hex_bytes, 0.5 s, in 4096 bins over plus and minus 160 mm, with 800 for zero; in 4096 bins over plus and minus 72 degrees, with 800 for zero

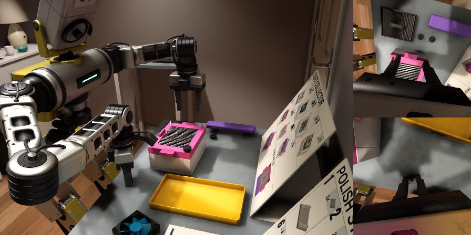R -173 537 726, 0 100 0, 16 0 -99, 21. L 19 411 949, 0 100 0, 93 0 -36, 58. Base. Camera 1351, -2 43 90, 100 6 0

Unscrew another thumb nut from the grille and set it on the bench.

800800800800800800AB780080080080080080079C800800800
